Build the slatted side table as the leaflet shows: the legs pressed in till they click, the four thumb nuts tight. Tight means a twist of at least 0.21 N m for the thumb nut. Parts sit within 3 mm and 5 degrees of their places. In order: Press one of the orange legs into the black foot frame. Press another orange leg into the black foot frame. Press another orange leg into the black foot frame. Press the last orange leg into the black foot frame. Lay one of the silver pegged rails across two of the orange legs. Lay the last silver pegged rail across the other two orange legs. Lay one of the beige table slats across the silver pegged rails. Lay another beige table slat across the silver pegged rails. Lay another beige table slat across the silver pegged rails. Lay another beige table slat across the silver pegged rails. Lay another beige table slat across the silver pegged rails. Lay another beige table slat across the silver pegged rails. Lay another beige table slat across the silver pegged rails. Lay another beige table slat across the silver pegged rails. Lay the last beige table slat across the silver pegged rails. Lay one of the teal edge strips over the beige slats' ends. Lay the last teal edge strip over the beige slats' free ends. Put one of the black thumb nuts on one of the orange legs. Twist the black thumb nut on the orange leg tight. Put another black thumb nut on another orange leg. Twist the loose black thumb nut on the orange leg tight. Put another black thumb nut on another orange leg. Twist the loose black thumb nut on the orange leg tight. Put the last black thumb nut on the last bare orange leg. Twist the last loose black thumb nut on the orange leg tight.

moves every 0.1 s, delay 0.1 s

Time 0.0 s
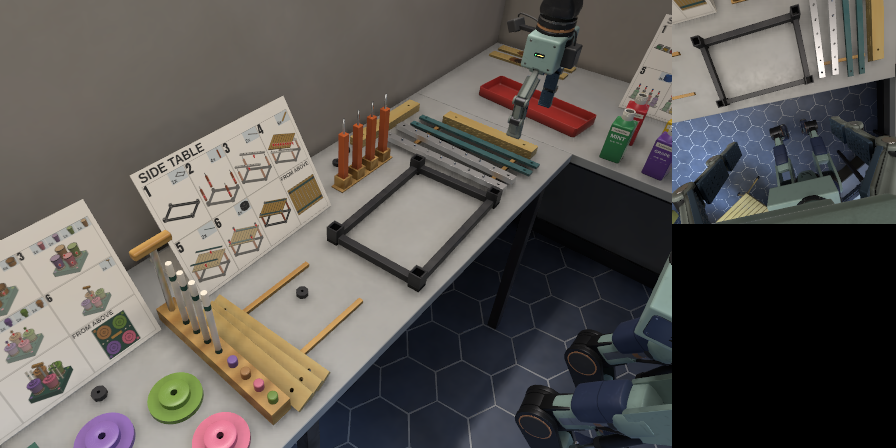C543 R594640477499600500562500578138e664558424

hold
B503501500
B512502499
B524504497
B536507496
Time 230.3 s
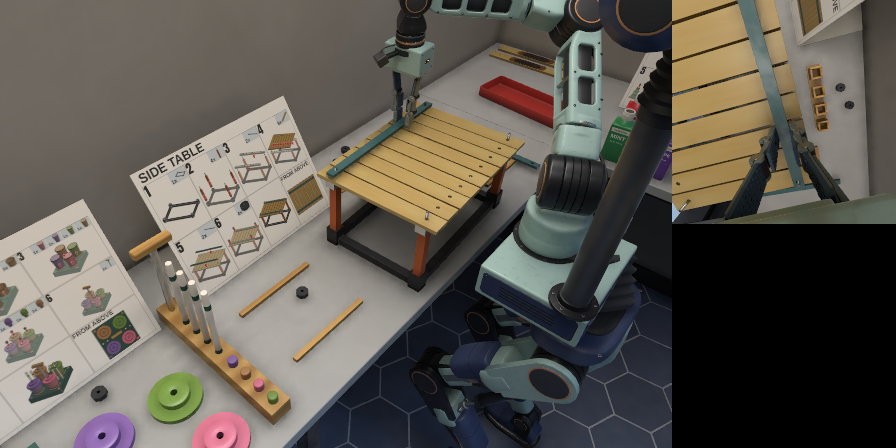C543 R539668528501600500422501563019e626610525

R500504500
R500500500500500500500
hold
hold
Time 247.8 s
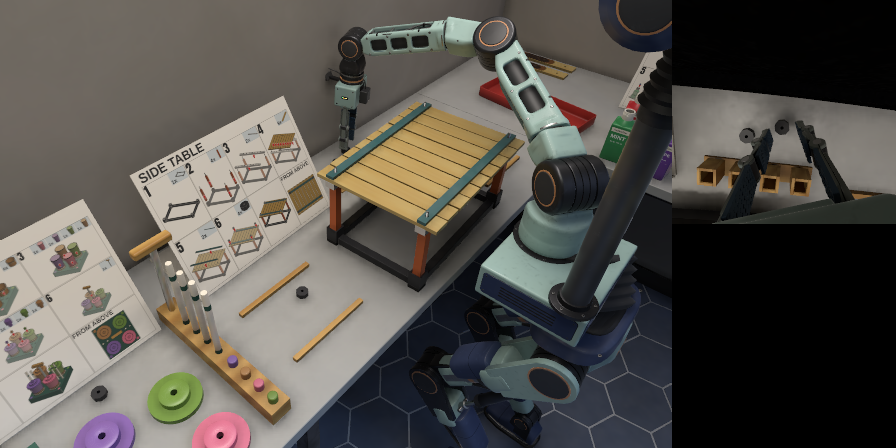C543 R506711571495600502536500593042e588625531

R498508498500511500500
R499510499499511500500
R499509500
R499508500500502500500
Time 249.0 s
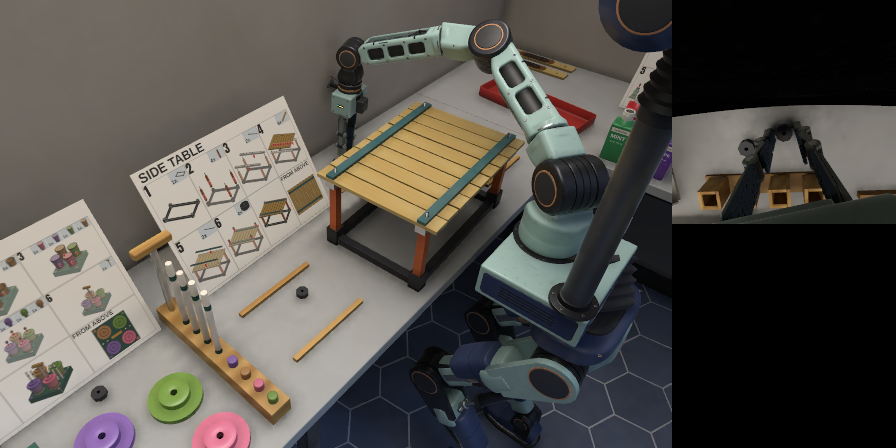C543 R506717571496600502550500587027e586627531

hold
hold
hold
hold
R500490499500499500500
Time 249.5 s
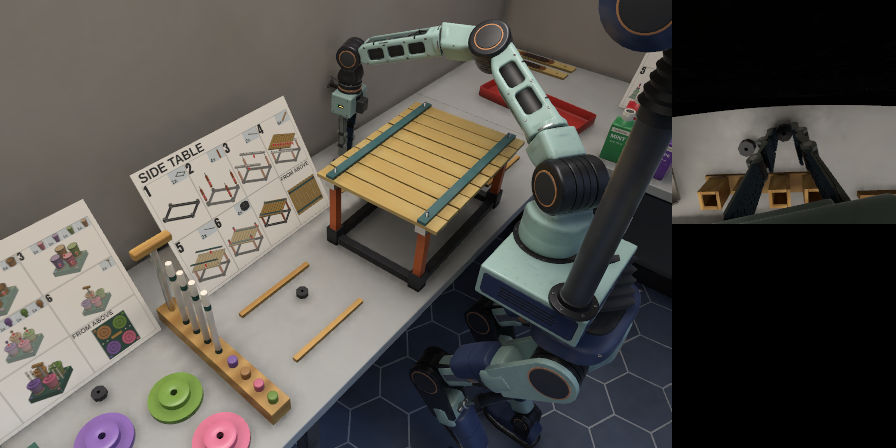C543 R506717571496600502550500587025e586627531

R502479499500498500500
R507467497500492500500e511485496
R513459494500485500500e518482496
R519454490500476500500
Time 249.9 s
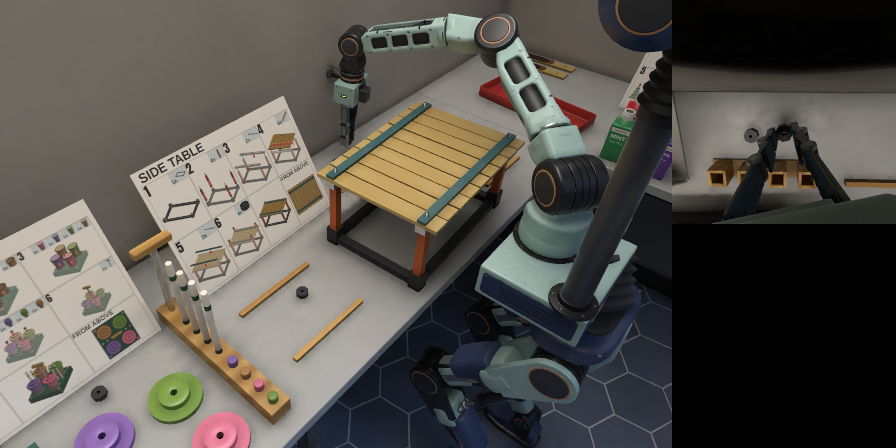C543 R507707570495600502542500591025e588623530

R524454487500470500500
R528457486499466499500
R530458485499463499500e531483494
R531459484499461499500e532486494
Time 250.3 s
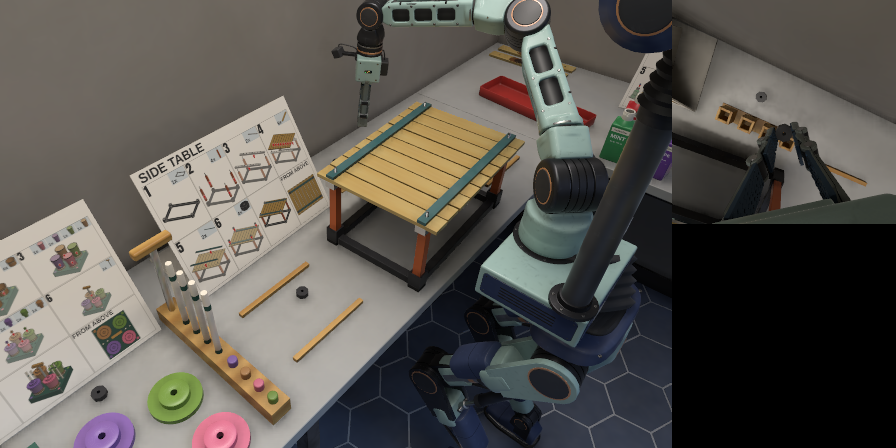C543 R518687564494600501497499600025e600612526

R531460484499461499500e529488493
R531461483499460499500e527489492
R531463483499461499500e526491492
R531466483499461499500e525494493
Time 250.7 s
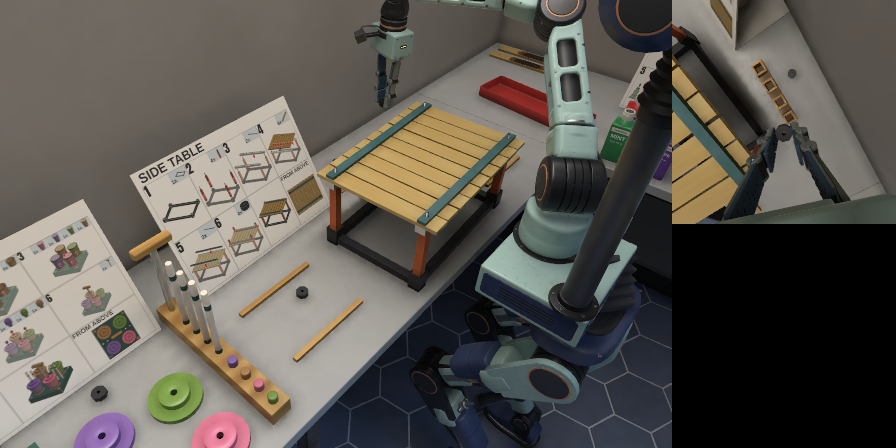C543 R532669557495600498441499581025e614606523

R531469484499461499500e524496494
R531473484499460499500e524498495
R531478484499461499500e524501496
R528488486499466499500e522505499
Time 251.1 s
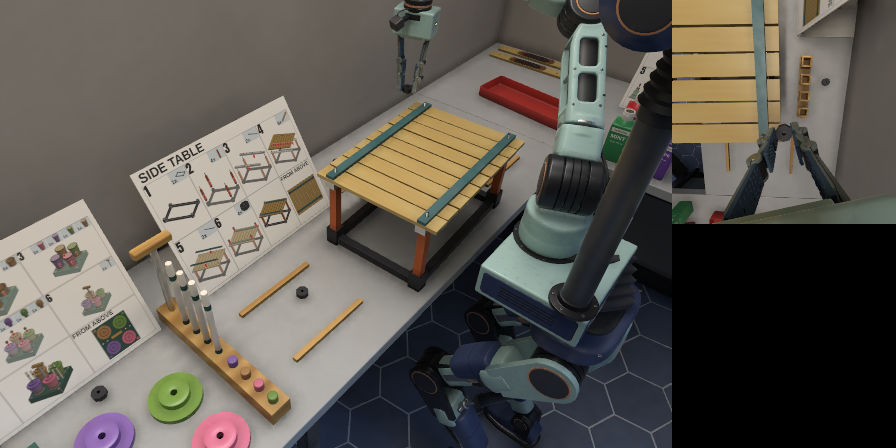C543 R547656549498600496404499528025e629603519

R523497489499472499500
R516503492499480499500
R510506494499486499500e509501497
R505507497500493500500e505496494
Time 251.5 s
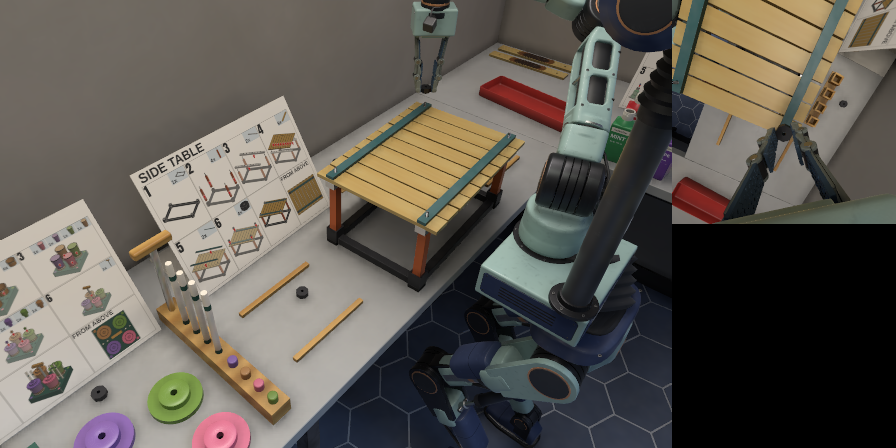C543 R554655545500600495400500498025e634605519

R502505499500497500500e503494494
R500502500e500496497
hold
hold
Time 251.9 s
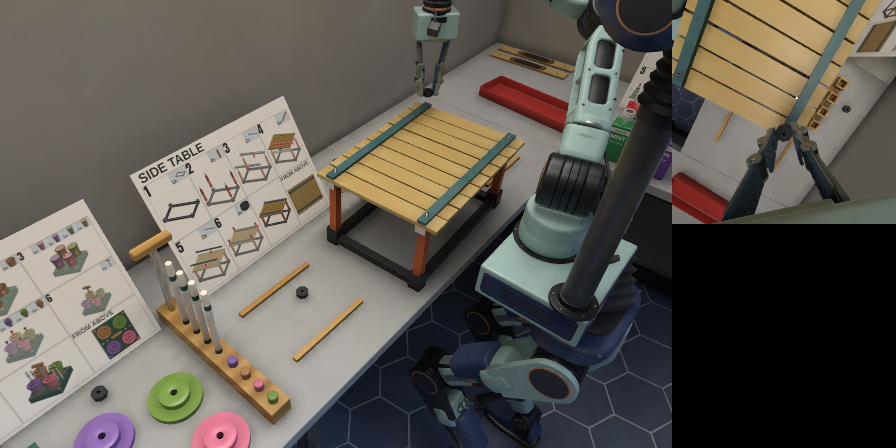C543 R555657545501600495400500493025e636603517

R500500500
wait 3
R500506504
R500512508
R500513508
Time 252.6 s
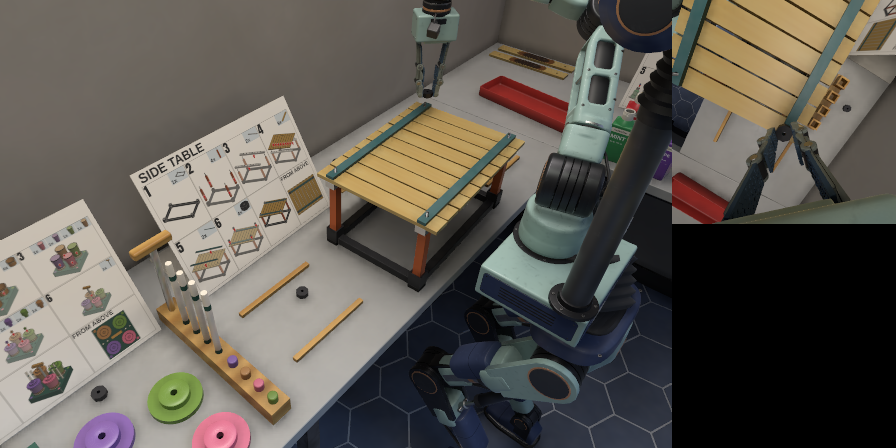C543 R555659546501600495400500494025e636604518

R500510505
R500508502
R500508501
R500507501
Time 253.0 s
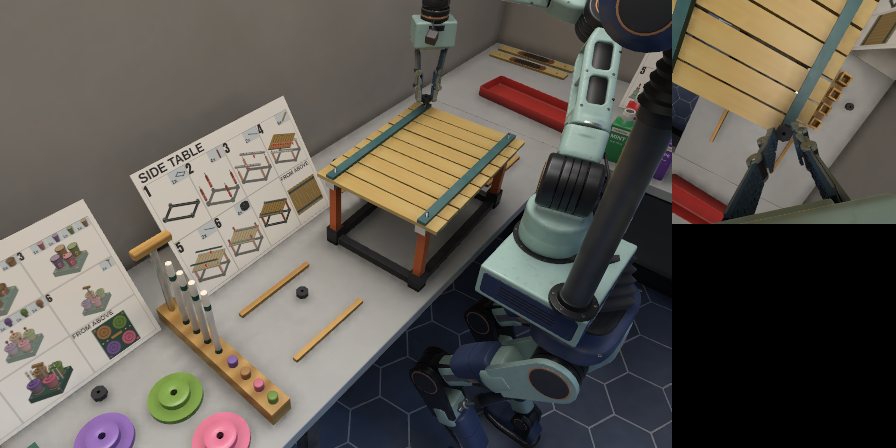C543 R555663548501600495400500494025e636606519

R500505500
R500503500
hold
hold
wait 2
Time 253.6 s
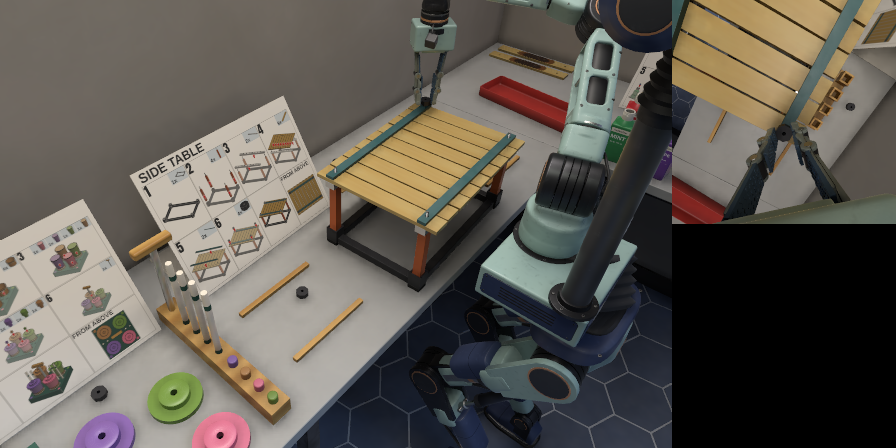C543 R555665548500600495400500494025e636606520

R501502500500500500514
R501502500500500500511
hold
R500500500
R500499500501500500500
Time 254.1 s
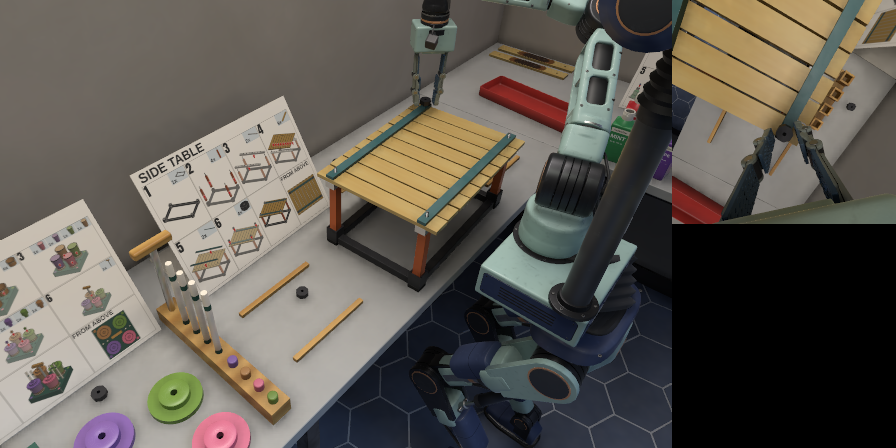C543 R555666548500600495400500493036e637607520

R500498499503500500500
R500498499503500500500
R500499499503500500500
R500499500
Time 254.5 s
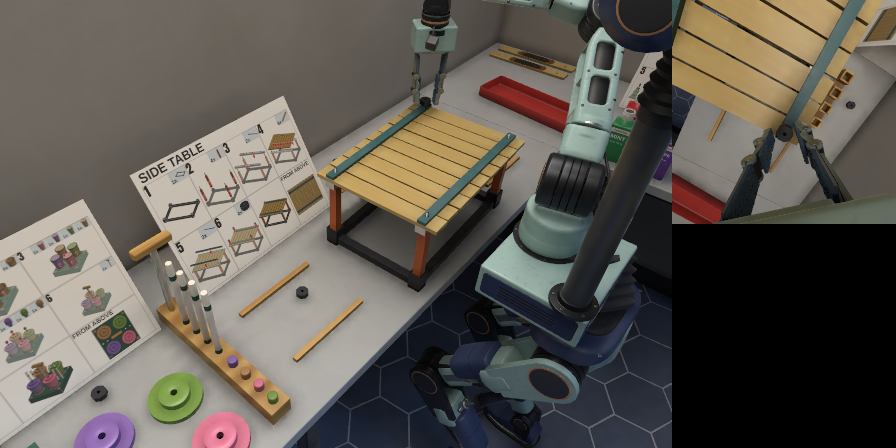C543 R555665548500600498400500494036e637605518

hold
hold
R499500500500500500464
hold
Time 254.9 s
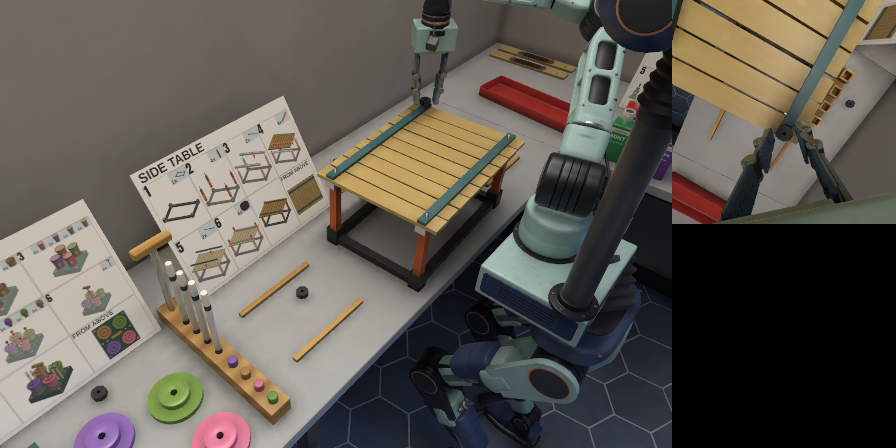C543 R555665548500600499400500494036e637605518

R500500500
hold
hold
hold
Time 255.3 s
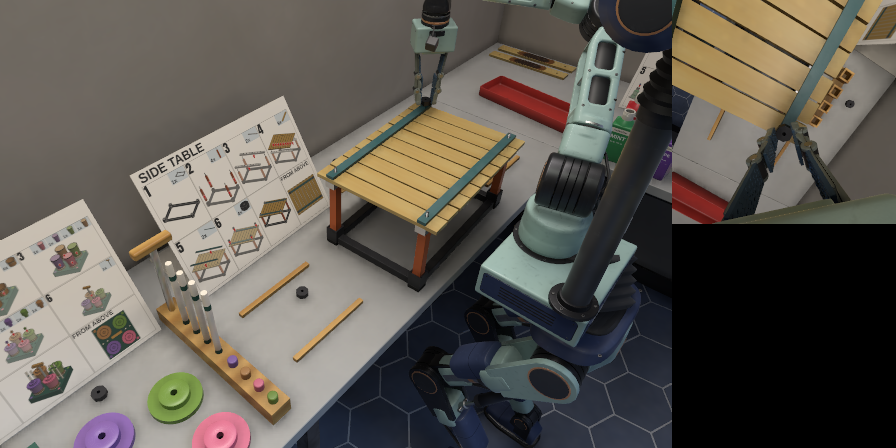C543 R555665548500600500400500494025e637605518

hold
hold
R500500500500511500500
R500500500500524500500
R500501500500538500500e497486488
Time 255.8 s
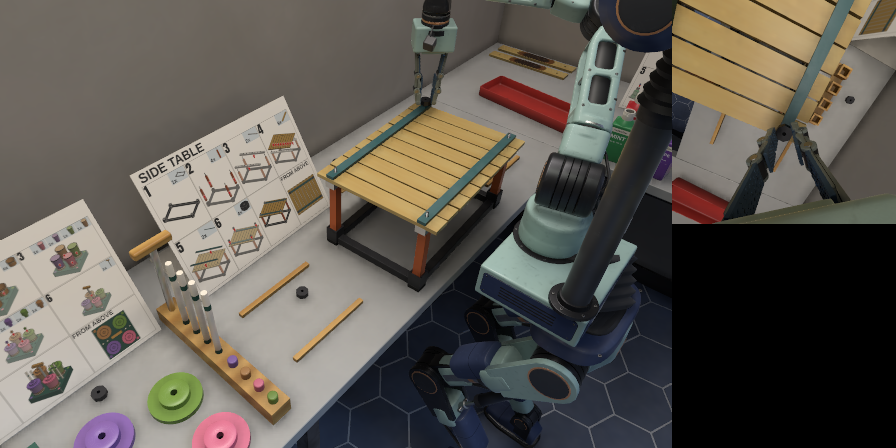C543 R555665548500600499400500505025e637604517

R501501500500548500500
R501501500500552500500
R501501500500554499500e491479480
R501501500500553499500
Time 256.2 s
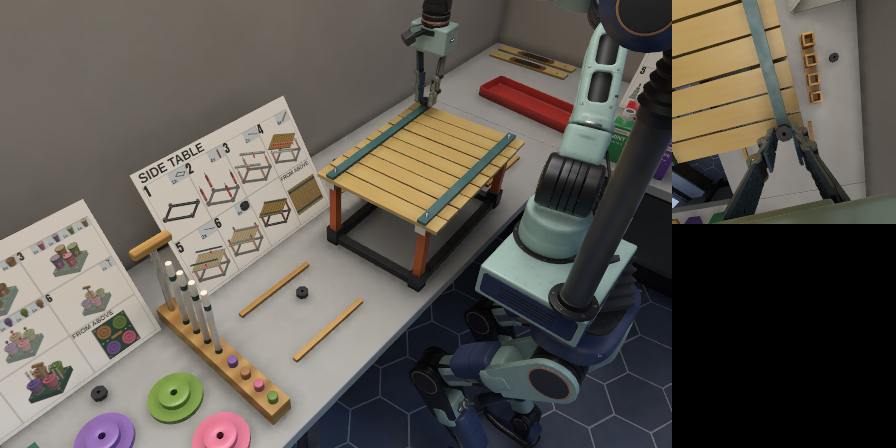C543 R555665548500600499435500576025e634594508

R501501500500554499500
R501502499500554499500e486482480
R501502499500553499500
R501502499500554499500
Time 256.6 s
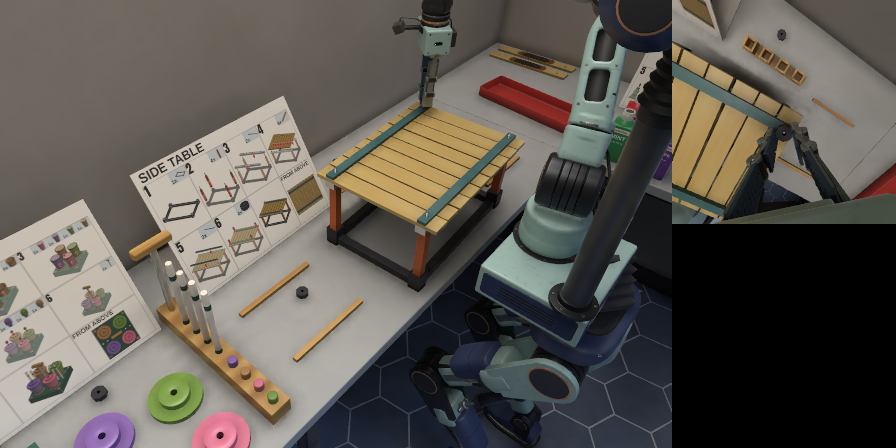C543 R555665548500600500500500600025e630588501

R501502499500554499500e484487482
R501502499500554499500
R501502499499553499500
R501502499499553499500e485492487
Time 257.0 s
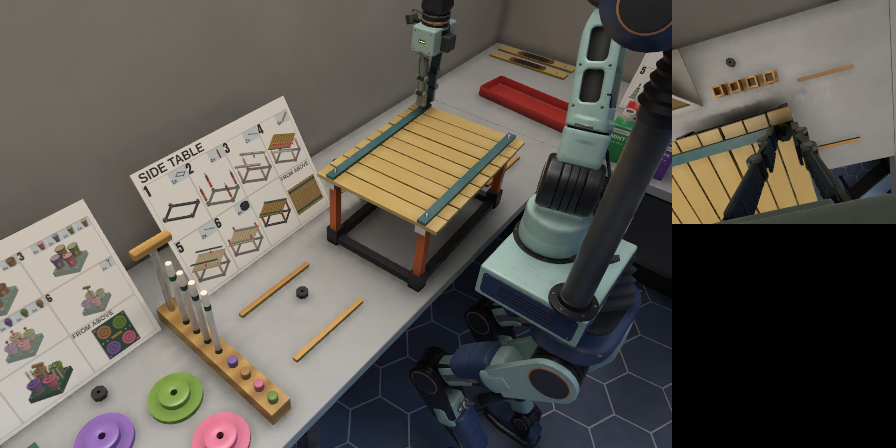C543 R555664548499600500579501561025e621581491

R501502499500553499500
R501503499500553499500e488495491
R501503499499554499500
R501503499499554499500
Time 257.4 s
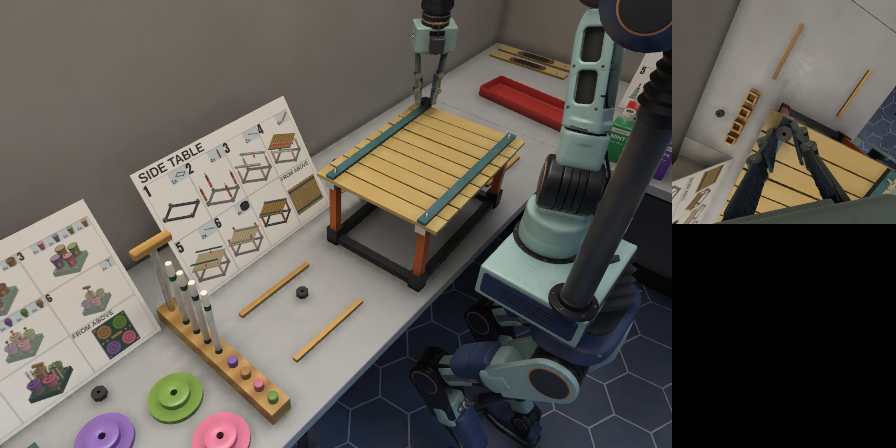C543 R555664548499600500599501485025e616578486

R501503498500554498500
R501503498500553498500e493498496
R501503499499553499500
R501503499499553499500
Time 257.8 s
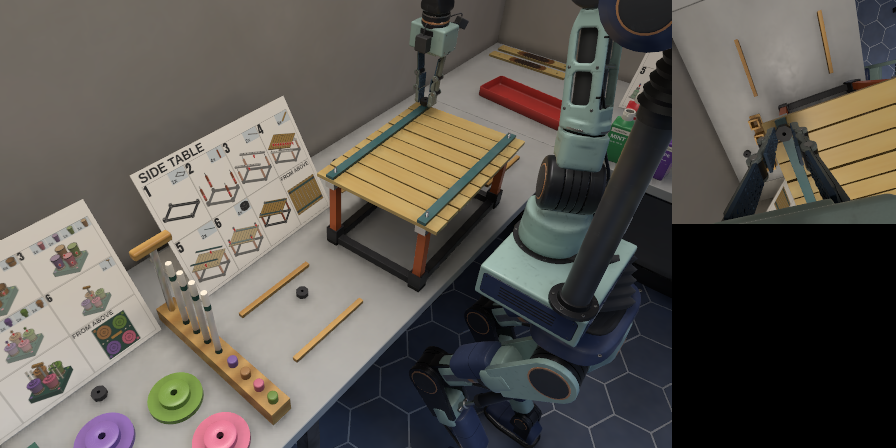C543 R555664548500600500565501424025e613577484

R501503499499554499500
R501503499499553499500
R501503499499552499500e496500499
R501503499499542499500
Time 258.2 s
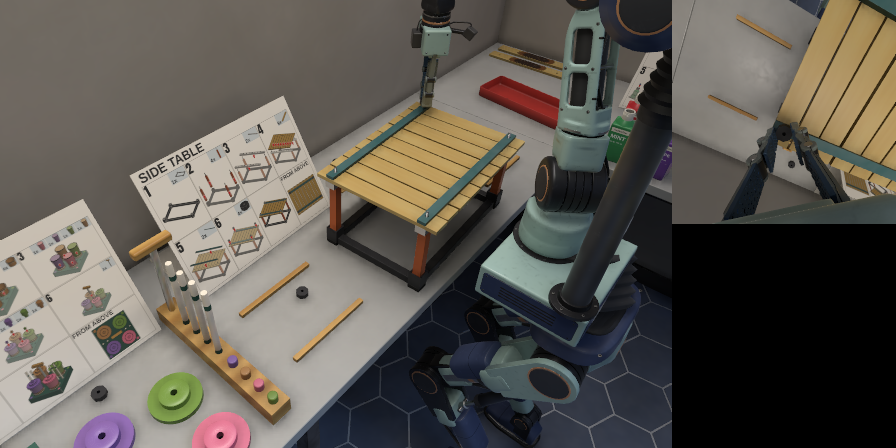C543 R555664548499600500491500400025e609576481

R501503499499531499515
R501503499499516499509
R500503499499505499500
hold
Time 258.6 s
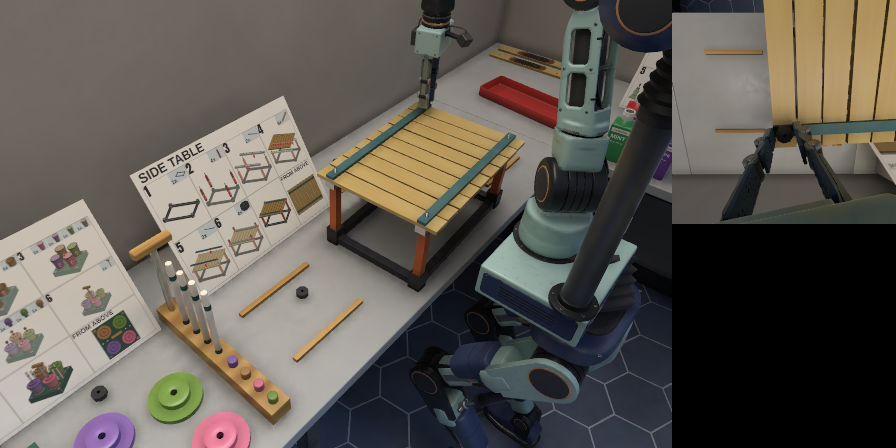C543 R555665548500600500454500411034e608576481

R500500500500498500500
R500500500500489500500
R500500500500477500500
R500500500500463500500
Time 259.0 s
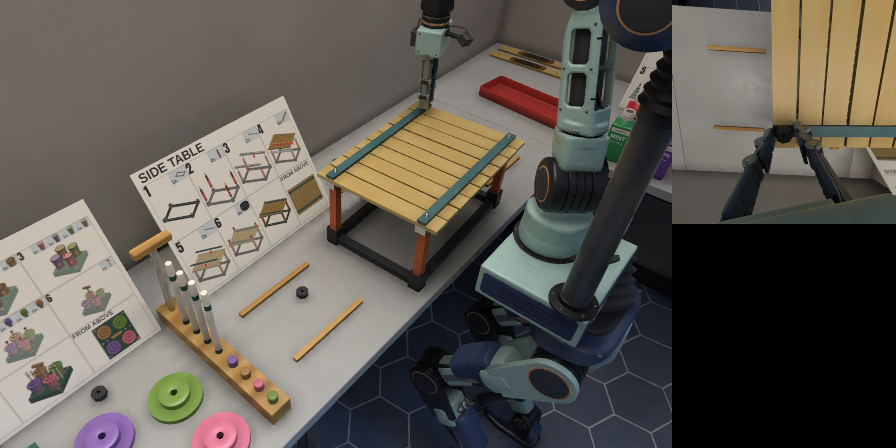C543 R555665548500600499465500406034e608576481

R500500500500453501500e507502504
R500500500499448501500
R500500500499446500500
R500500500500447500500
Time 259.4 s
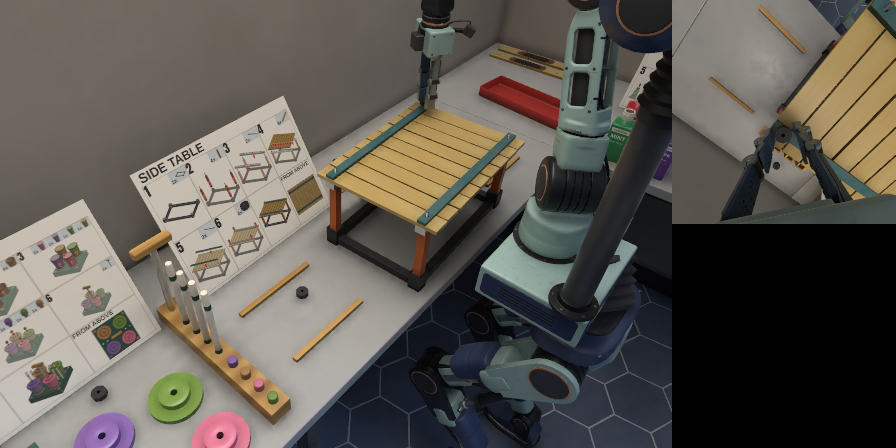C543 R555665548500600499544499410034e611577483

R500500500500448501500e508501506
R500500500500448501500
R500500500499447500500
R499500500499446500500e510505510
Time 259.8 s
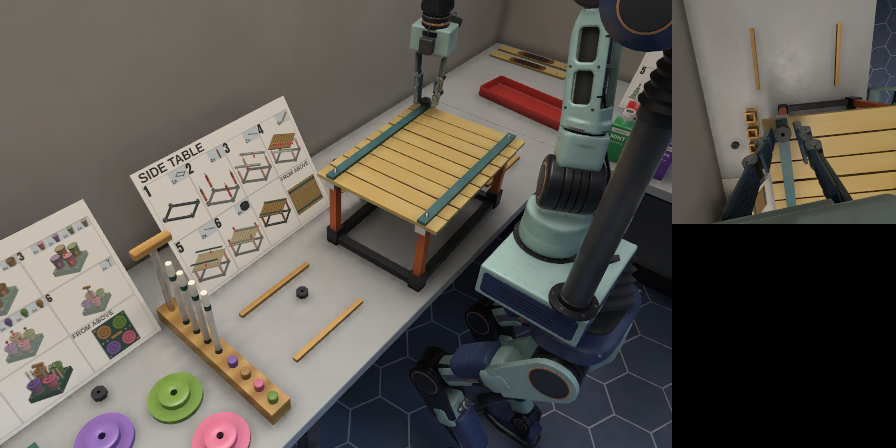C543 R555665548500600500591500458034e614577485

R500500500500447501500
R501500500500448501500e513505510
R500500499500446500500
R500500501500446500500
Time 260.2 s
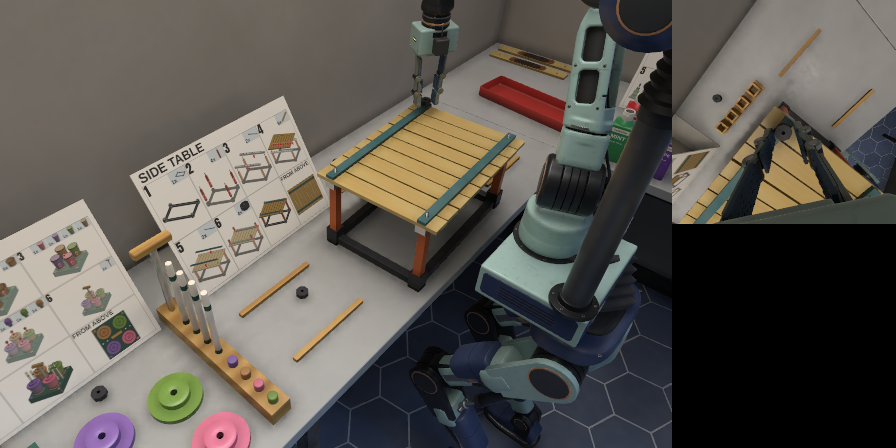C543 R555665548500600500588500547034e620580490

R500500500499448500500e514510516
R500500500499448500500
R500500501500447500500e517513519
R499500500500447500500
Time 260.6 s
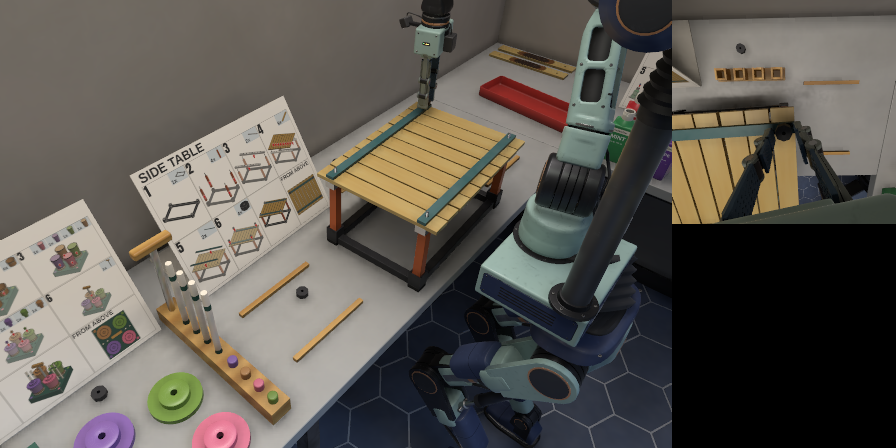C543 R555665548500600499539500592034e624583495

R500500500500447500500
R500500500499448500500e515517520
R500500500499447500500
R500500501500447501500
